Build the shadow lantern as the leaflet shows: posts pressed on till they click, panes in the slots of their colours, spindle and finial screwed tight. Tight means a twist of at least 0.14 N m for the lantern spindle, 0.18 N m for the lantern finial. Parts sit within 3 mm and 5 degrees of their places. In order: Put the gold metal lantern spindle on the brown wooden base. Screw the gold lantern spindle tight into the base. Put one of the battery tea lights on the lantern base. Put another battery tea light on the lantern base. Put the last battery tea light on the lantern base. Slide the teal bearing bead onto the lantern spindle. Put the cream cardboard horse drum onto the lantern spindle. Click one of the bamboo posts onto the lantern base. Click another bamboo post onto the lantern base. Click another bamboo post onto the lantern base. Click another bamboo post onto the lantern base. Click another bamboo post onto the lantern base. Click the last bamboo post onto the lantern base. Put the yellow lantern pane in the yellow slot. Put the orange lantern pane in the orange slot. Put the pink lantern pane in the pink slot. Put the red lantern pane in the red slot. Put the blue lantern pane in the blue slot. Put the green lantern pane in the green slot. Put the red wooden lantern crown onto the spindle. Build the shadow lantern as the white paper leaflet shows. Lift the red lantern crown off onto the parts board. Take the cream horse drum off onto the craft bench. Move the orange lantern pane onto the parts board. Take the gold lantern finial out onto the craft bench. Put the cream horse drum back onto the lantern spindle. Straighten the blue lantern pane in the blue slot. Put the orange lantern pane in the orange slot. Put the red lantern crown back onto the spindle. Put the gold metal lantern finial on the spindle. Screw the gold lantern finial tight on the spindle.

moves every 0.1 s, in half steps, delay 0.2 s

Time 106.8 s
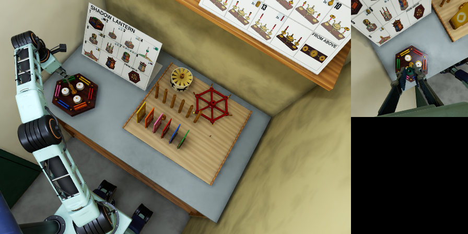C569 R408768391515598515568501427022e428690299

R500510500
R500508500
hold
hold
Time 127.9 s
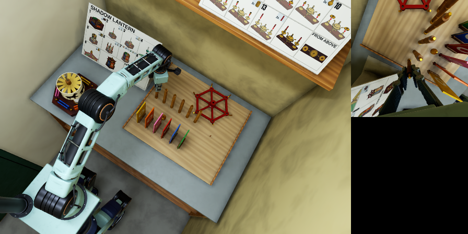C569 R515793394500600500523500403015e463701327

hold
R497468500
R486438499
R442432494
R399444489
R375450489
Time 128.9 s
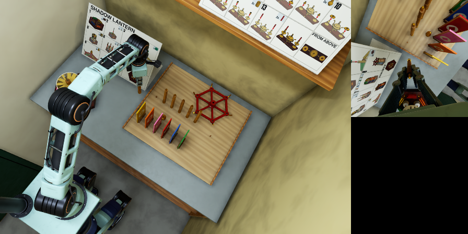C569 R485774391501600501523501403015e441679315

R372456489
R372456489
R376456488
R376456488
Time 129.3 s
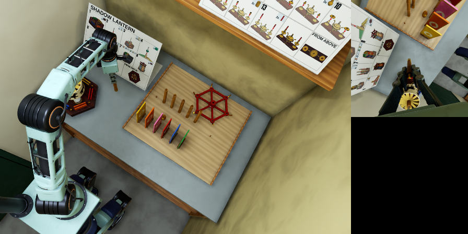C569 R456764388501600501523500403015e429670305

R373456487
R372456489
R375456489
R376458488
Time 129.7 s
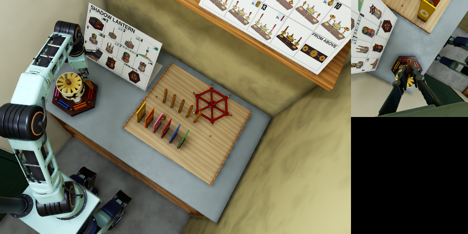C569 R428754385500600500523500403015e421666298

R376460488
R393476489
R414492492
R435512495
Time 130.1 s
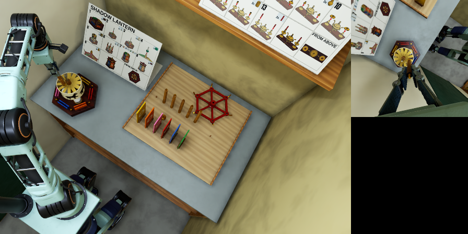C569 R401745382500600500523500403015e414666296

R455528497500500500500
R477544498
R492558499
R499564498
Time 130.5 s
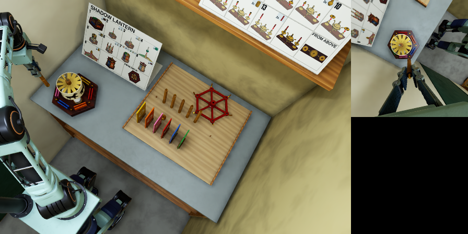C569 R388749381501600500523500403015e411668297

R500568500
R500568500
R500566500e486510512
R502568499
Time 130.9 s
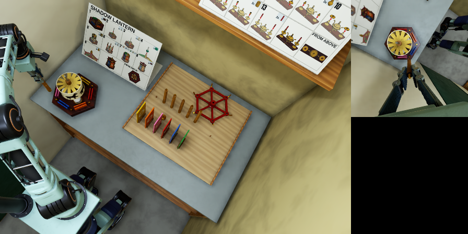C569 R387763381500600500523500403015e409669300

R500566500
R502560499
R502548499
R500526500
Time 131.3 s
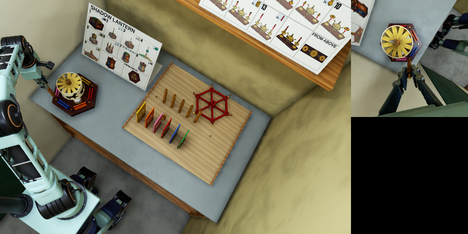C569 R387778381500600500523500403015e407672304

hold
hold
hold
hold
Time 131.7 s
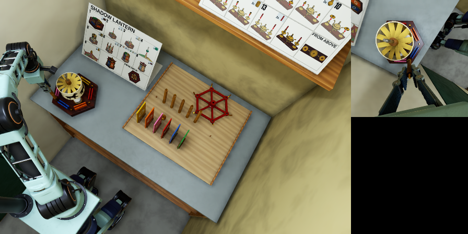C569 R387783381500600500523500403015e406673305

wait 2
R500502500
R499506498498500501500
R499510498
R500510500500502503500
R500510500
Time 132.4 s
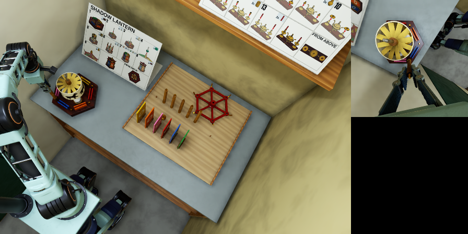C569 R387784380500600499523500403015e406674305

R500510500500500500500
R499510498
R499510498
R500510500
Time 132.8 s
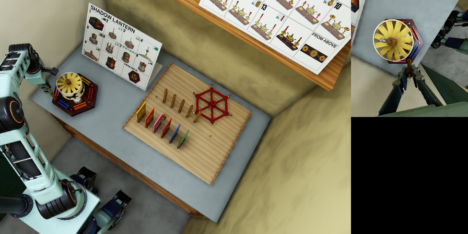C569 R387786380499600499522500402015e406674306

R500512500
R500508500
hold
hold
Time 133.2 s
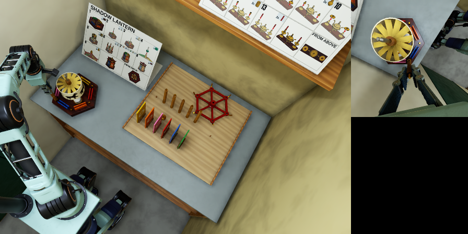C569 R387788380499600499522500402015e406675307

hold
R500502500500500500516
hold
hold
hold
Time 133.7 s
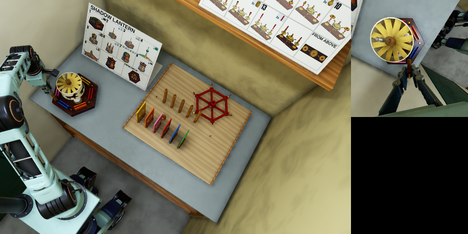C569 R387789380499600499522500402020e406675307

hold
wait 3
R500468500
R500432500
R506404500
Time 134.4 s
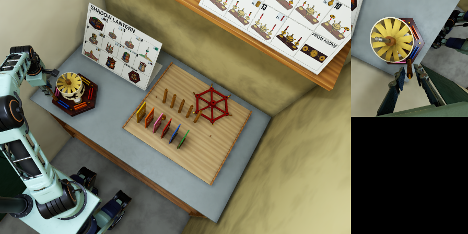C569 R387788380499600499522499402031e406674306

R513396502
R533412501
R555434503500500500503
R582468503
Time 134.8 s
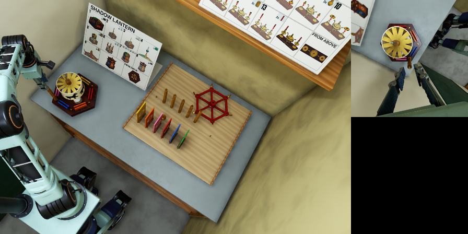C569 R389767381499600500522500402031e410669299

R605492505
R619508506499500498496
R626514505
R626518505
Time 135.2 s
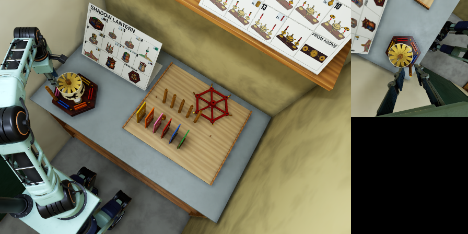C569 R409761382499600500522500402034e418667298

R629518506500500500500
R627516507
R624516507
R625518504
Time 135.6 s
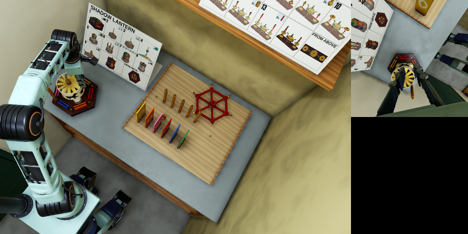C569 R437765383499600500522500403030e426668301

R626518505
R629516506
R630516507
R627518507
